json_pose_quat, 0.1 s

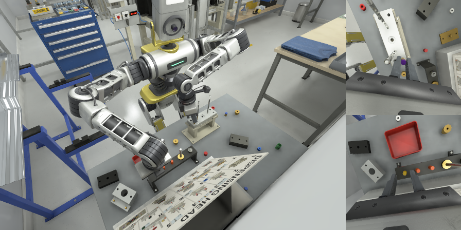R 441 -355 125, -26 0 -97, 1 100 0, 36. L 349 -80 146, 13 22 -97, 86 -50 0, 14. Base. Camera 722 -428 714, -58 36 -73, 57 82 -5
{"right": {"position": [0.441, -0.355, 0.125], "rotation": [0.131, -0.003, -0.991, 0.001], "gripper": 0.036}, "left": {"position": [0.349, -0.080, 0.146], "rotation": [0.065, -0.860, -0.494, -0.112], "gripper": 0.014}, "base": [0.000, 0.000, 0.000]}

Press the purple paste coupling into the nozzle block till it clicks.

{"left": {"position": [0.349, -0.080, 0.139], "gripper": 0.000}}
